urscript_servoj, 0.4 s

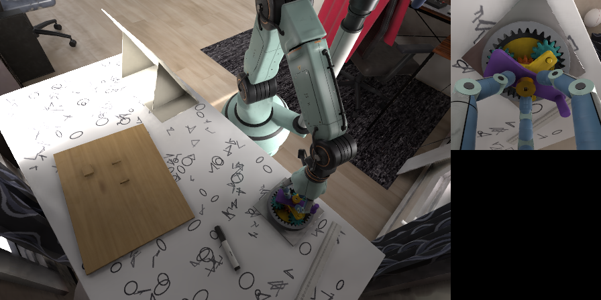R joints -53 6 116 -14 50 -36, 262 312 81, 0 0 -100, -13 99 0, 33, tips 0 -24 147, 21 12 147, -21 12 147. Torso joints 48. Base. Camera 686 252 753, -54 -26 -80, -54 84 9
servoj([-0.9245, 0.1061, 2.0225, -0.2528, 0.8786, -0.6272])
rq_move(196)
set_thumb([0.000, -0.024, 0.147])
set_index([0.021, 0.012, 0.147])
set_middle([-0.021, 0.012, 0.147])
set_torso([0.048])
set_base([0.000, 0.000, 0.0000])

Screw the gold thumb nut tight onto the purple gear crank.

rq_move(215)
set_thumb([0.000, -0.018, 0.147])
set_index([0.016, 0.009, 0.147])
set_middle([-0.017, 0.010, 0.147])
